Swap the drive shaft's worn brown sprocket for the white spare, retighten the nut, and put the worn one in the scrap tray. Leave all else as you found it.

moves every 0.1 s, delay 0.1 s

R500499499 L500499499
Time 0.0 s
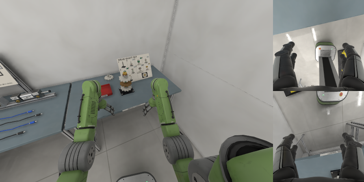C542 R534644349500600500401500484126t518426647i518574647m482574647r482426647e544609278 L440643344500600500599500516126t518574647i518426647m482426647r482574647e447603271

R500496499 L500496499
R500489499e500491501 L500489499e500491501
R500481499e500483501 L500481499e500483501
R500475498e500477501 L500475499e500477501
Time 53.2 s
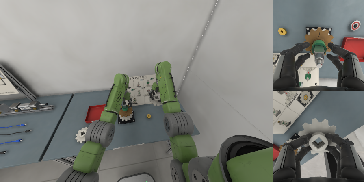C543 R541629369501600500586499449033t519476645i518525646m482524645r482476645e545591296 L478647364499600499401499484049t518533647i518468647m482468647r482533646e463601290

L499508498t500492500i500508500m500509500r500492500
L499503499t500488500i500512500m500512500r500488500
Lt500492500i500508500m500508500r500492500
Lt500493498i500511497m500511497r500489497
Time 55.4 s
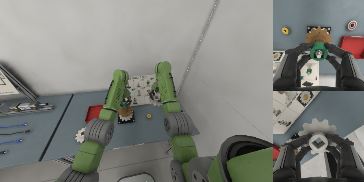C543 R541629369501600500586499449033t519476645i518525646m482524645r482476645e545591295 L478637364499600500401500484026t519521646i518479645m482479646r482522646e463595291

Ri501460479m501462481r501538481 L491470496
Ri501460479m501462481r501538481 L481481492t499476489i501534483m501535482r501465482
Ri501460479m501462481r501538481 L467494487t499482493i501526489m501527488r501473488
Ri501460479m501462481r501538481 L455502483t499481492i501528488m501529487r501471487
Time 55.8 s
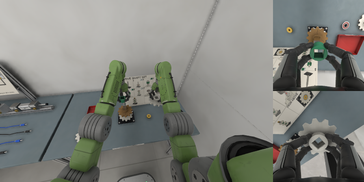C543 R540629369500600500586499449033t519476645i518525646m482524645r482476645e544591295 L475624363499600500401500484025t519521645i518479645m482479645r482522646e461586290

Ri501460479m501462481r501538481 L452511477t499478490i501532485m501533484r501467484
Ri501460479m501462481r501538481 L456519472t499475489i501535482m501536481r501463481
Ri501460479m501462481r501538481 L467528468t499474487i501537480m501538479r501462479
Ri501460479m501462481r501538481 L477535466i501537480m501538479r501462479
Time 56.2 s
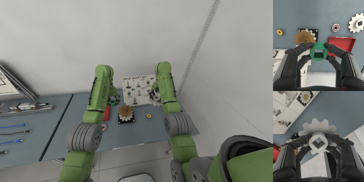C543 R541629369500600500586499449033t519476645i518525646m482524645r482476645e545591295 L457628354500600501401500484026t519521645i518479645m482479645r482522646e453591281

R500499498i501460479m501462481r501538481 L486540465i501537480r501462479
Ri501460479m502462481r502538481 L492542464
Ri502460479m502462481r502538481 L495543464
Ri502460479m502462481r502538481 L495543465t499480491i501530486m501531485r501469485
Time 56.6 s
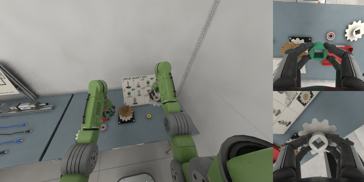C542 R540629369500600500586499449033t519476645i518525646m482524645r482476645e545591296 L450644341500600501401500484025t519520645i518479645m482479645r482521645e450604266

Ri502460479m502462481r502538481 L495543465t499483493i501526489m501527488r501473488
Ri502460479m502462481r502538481 L495543466i501526489m501527488r501473488
Ri502460479m502462481r502538481 L496546469i501526489m501527488r501473488
Ri502460479m502462481r502538481 L496547474499500500500
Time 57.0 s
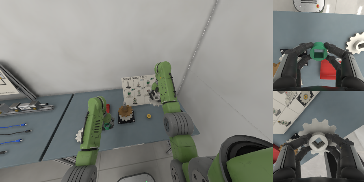C542 R540629369500600500586499449033t519476645i518525646m482524645r482476645e545591296 L448662327499600500401500484026t519521645i518479645m482479646r482522645e450617251

Ri502460479m502462481r502538481 L497544484
Ri502460479m502462481r502538481 L499539493t499481492i501528487m501529487r501471487
Ri502460479m502462481r502538481 L500527498t499478491i501532485m501533484r501467484
Ri502460479m502462481r502538481 L500516499501500500500t499482493i501526489m501527488r501473488
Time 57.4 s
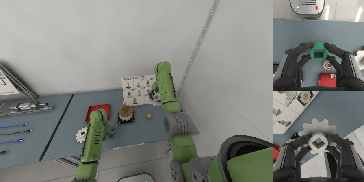C542 R540629369501600500586499449033t519476645i518525646m482524645r482476645e545591296 L447680320500600499401499484026t519521645i518479645m482479646r482522645e450627244

Ri502460479m502462481r502538481 L500506499t500494498i500509497m500510497r500490497
Ri502460479m502462481r502538481 L500503498t500501500i500499500m500499500r500501500
Ri502460479m502462481r502538481 L500499498t500501500i500499500m500499500r500501500
Ri502460479m502462481r502538481 L500498499t500502500i500499500m500499500r500501500
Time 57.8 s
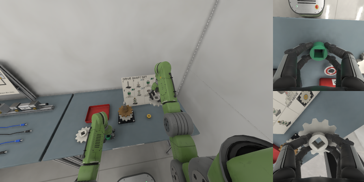C542 R540629369501600500586499449033t519476645i518525646m482524645r482476645e545591296 L447685320500600500401500484027t519522645i518478646m482478646r482523646e450629243

Ri502460479m502462481r502538481 Lt500502500i500499500m500499500r500501500
Ri502460479m502462481r502538481 L500495500t499506500i500494500m500494500r500505500
Ri502460479m502462481r502538481 L500479500t499509500i500490500m500491500r500508500e500502506
Ri502460479m502462481r502538481 L501462503t499504500i500495500m500495500r500504500
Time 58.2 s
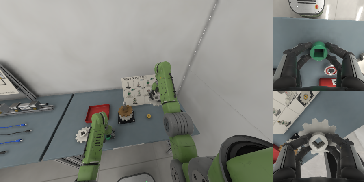C542 R540629369501600500586499449033t519476645i518525646m482524645r482476645e545591296 L447684320500600500401500484033t519525646i518476646m482476646r482525646e450628243

Ri502460479m502462481r502538481 L502452513t500504501i500495501m500495501r500505501
Ri502460479m502462481r502538481 L504449523
Ri502460479m502462481r502538481 L505451531m500497500
Ri502460479m502462481r502538481 L505453534t500501500
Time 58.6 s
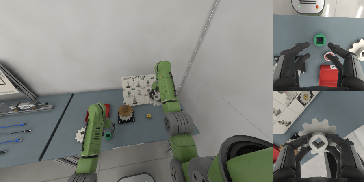C542 R540628369501600500586499449033t519476645i518525646m482524645r482476645e545590296 L448665326499600500401499484050t519533647i518467647m482468647r482533647e450622251

Ri502460479m502462481r502538481 L505454535i500499500
Ri502460479m502462481r502538481 L505453535
Ri502460479m502462481r502538481 L506453535
Ri502460479m502462481r502538481 L508454534
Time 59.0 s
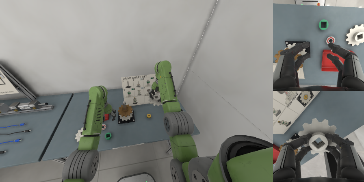C542 R540628369501600500586499449033t519476645i518525646m482524645r482476645e545590296 L450646340499600499401499484051t519534647i518466647m482466646r482533647e450608267

Ri502460479m502462481r502538481 L514458533
Ri502460479m502462481r502538481 L522463531
Ri502460479m502462481r502538481 L533474527e514474530
Ri502460479m502462481r502538481 L542484521e519483525
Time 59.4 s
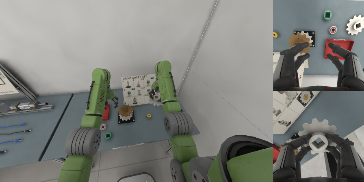C542 R541628369501600500586499449033t519476645i518525646m482524645r482476645e545590296 L456629354499600499401499484052t519534647i518466647m482466646r482534647e453592282

Ri502460479m502462481r502538481 L546493516e521492520
Ri502460479m502462481r502538481 L543499512
Ri502460479m502462481r502538481 L531509508
Ri502460479m502462481r502538481 L518522504e508515505
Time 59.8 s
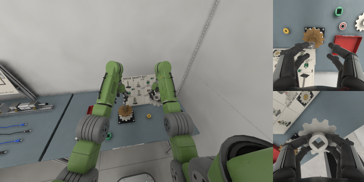C543 R540629369501600500586499449033t519476645i518525646m482524645r482476645e545591295 L473625362499600499401499484052t519534647i518466647m482466646r482534647e461587290

Ri502460479m502462481r502538481 L506539501
Ri502460479m502462481r502538481 L501551499
Ri502460479m502462481r502538481 L499554498
Ri502460479m502462481r502538481 L499548497
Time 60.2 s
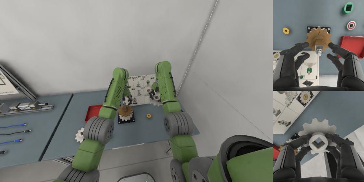C543 R540628369500600500586499449033t519476645i518525646m482524645r482476645e544591295 L478636364499600499401499484052t519534647i518466647m482466646r482534647e463597291

Ri502460479m502462481r502538481 L499535497
Ri502460479m502462481r502538481 L499521498t500497500i500503500m500503500r500497500
Ri502460479m502462481r502538481 L500509499t500492500i500509500m500508500r500491500
Ri502460479m503462481r502538481 L500504498t500488500i500512500m500512500r500488500
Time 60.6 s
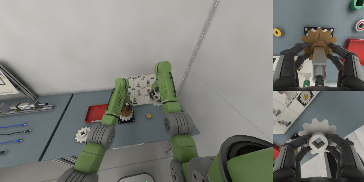C543 R540628369501600500586499449033t519476645i518525646m482524645r482476645e545591295 L478655364499600500401499484051t519533647i518467647m482466646r482533647e463607290

Ri502460479m503462481r503538481 L499501498t500497500i500505499m500504500r500495499
Ri502460479m503462481r503538481 Lt500489496i500517494m500517495r500481493
Ri503460479m503462481r503538481 Lt500478490i500532485m500532485r500466484
Ri503460479m503462481r503538481 Lt500473487i500539480m500539480r500459479
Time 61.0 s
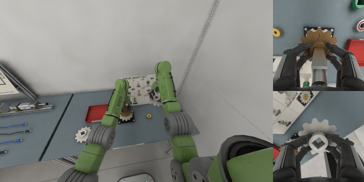C542 R540628369501600500586499449033t519476645i518525646m482524645r482476645e545591296 L478656364499600500401499484033t519525646i518476646m482474646r482526646e463608290

Ri503460479m503462481r503538481 Lt499474489i500537481
Ri503460479m503462481r503538481 Lt499475489m500537482
Ri503460479m503462481r503538481 L500497498
Ri503460479m503462481r503538481 L500483499
Ri503460479m503462481r503538481 L500467499
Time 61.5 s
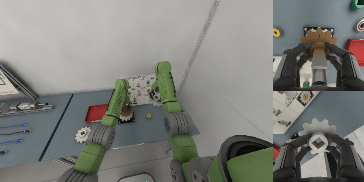C543 R540628369501600500586499449033t519476645i518525646m482524645r482476645e545591296 L478655364499600500401499484031t519523645i518476645m482476645r482525646e463608289

Ri503460479m503462481r503538481 L500454498
Ri503460479m503462481r503538481 L500451498
Ri503460479m503462481r503538481 L500451499
Ri503460479m503462481r503538481 L500453499
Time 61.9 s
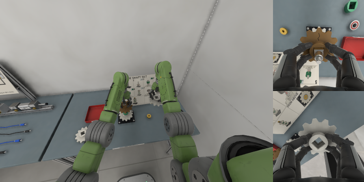C543 R541628369501600500586499449033t519476645i518525646m482524645r482476645e545590295 L478640364500600500401500484031t520523645i518477645m482476645r482525646e463599290

Ri503460479m503462481r503538481 L498457499
Ri503460479m503462481r503538481 L493463500
Ri503460479m503462481r503538481e500501502 L480475501e491475504
Ri503460479m503462482r503538481 L467488503
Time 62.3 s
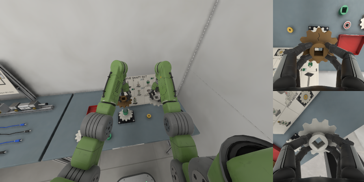C543 R540628369500600500586499449033t519476645i518525646m482524645r482476645e545591295 L478625364500600500401500484031t520523645i518476645m482476645r482525646e462586292

Ri503460479m503462482r503538481 L453499505
Ri503460479m503462481r503538481 L445507506
Ri503460479m503462481r503538481 L443514506
Ri503460479m503462481r503538481 L446520506
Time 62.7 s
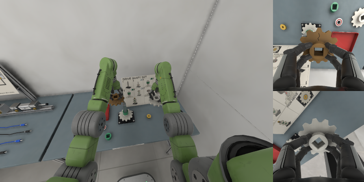C542 R540629369500600500586500449033t519476645i518525646m482524645r482476645e544592296 L463622366500600500401500484031t520523645i518476645m482476645r482525646e454584293

Ri503460479m503462482r503538481 L449527505
Ri503460479m503462482r503538481 L452532505
Rt498528487i503460479m503462482r503538481 L455536504
Ri503460479m503462481r503538481 L456537504
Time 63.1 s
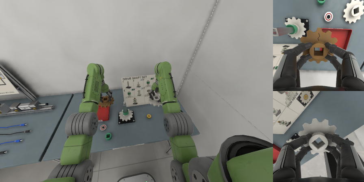C543 R541629369501600500586499449033t519476645i518525646m482524645r482476645e545592295 L439634370500600499401500484031t520523645i518476645m482476645r482525646e445591295

Ri503460479m503462481r503538481 L457538504e480516507
Ri503460479m503462481r503538481 L458538505e480511506
Ri503460479m503462481r503538481e500499503 L463535504e482510507
Ri503460479m503462481r503538481 L470531503
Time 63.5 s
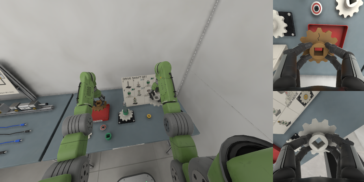C543 R541629369501600500586499449033t519476645i518525646m482524645r482476645e545591295 L423648372500600499401500484031t520523645i518476645m482476645r482525646e436597297

Ri503460479m503462481r503538481 L482522501
Ri503460479m503462481r503538481 L493512499
Ri503460479m503462481r503538481 Li501537482m501537481r501461480
Ri503460479m503462481r503538481 L502500498
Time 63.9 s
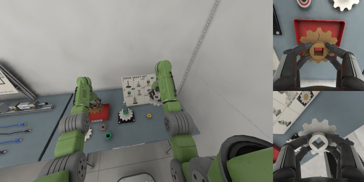C543 R541627368501600500586499449033t519476645i518525646m482524645r482476645e545590295 L412658373500600499401500484031t520523645i518476645m482476645r482525646e432599299

Ri503460479m503462481r503538481 L501498499i501537482m501537481r501461480
Ri503460479m503462481r503538481 Li501537482m501537481r501461480
Ri503460479m503462481r503538481 Li501537482m501537481r501461480
Ri503460479m503462481r503538481 Li501537482m501537481r501461480
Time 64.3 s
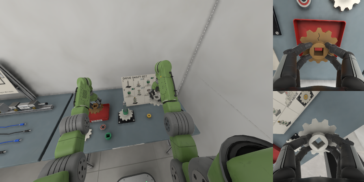C543 R541627369501600500586499449033t519476645i518525646m482524645r482476645e545590295 L412659374500600500401500484031t520523645i518476645m482476645r482525645e432599299

Ri503460479m503462481r503538481 L500508498t498476489i501537482m501537481r501461480
Ri503460479m503462481r503538481 L500525497i501536482m501537481r501461480
Ri503460479m503462481r503538481 L500538497i501536482m501537481r501461480
Ri503460479m503462481r503538481 L500541498i502536482m502537481r501461480
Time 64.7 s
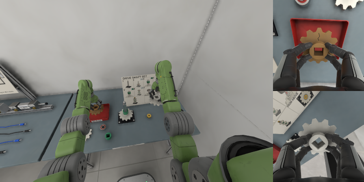C543 R541627369501600500586499449033t519476645i518525646m482524645r482476645e545590295 L412666373500600500401500484031t519523645i518476645m482476645r482525645e432601299

Ri503460479m503462481r503538481 L500533498i502536482m502537481r502461480
Ri503460479m503462481r503538481 L500521498i502536482m502537481r502461480
Ri503460479m503462481r503538481 L500510498t499487496i501520493m501520493r501479493
Ri503460479m503462482r503538482 L500505498t500501500i500501500m500501500r500499500
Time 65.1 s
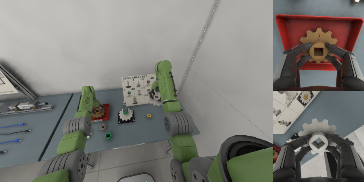C543 R541627369501600500586499449033t519476645i518525646m482524645r482476645e545590295 L412678373500600500401500484031t519524645i518476645m482475645r482525645e432606299

Ri503460479m503462482r503538482 Li500499500m500499500r500501500
Ri503460479m503462481r503538481 L501498498t500501500i500499500m500499500r500501500
Ri503460479m503462481r503538481 Lt500501500i500499500m500499500r500501500
Ri503460479m503462481r503537481 L500498498t500502500i500498500m500499500r500501500
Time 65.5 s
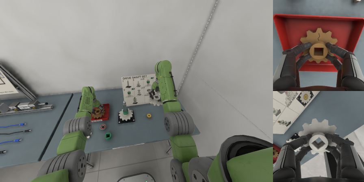C543 R541627369501600500586499449033t519476645i518525646m482524646r482476645e545590295 L412679374500600500401500484036t519526646i518474646m482472646r482528646e432607299

Ri503460479m503462482r503537482 L500491496t499507500i500493500m500494500r500505500
Ri503460479m503462482r503537482 L499480493t499508501i500492501m500493501r500506501
Ri503460479m503462481r503538481 L496475485500499500500t499505501
Ri503460479m503462481r503538481 L493479474500497500500i500498500m500498500r500502500
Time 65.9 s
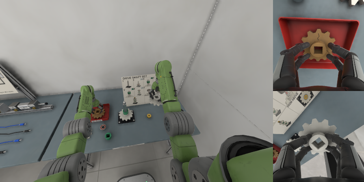C543 R541627369501600500586499449033t519476645i518525646m482524646r482476645e545590295 L411674372499600500401499484050t518533646i518467646m482467646r482533647e432607297

Ri503460479m503462481r503537481 L489487462499495500500
Ri503460479m503462482r503537482 L486492453499494500500
Ri503460479m503462482r503537482 L485495449499493499500
Ri503460479m503462481r503537481 L485495448499493499500
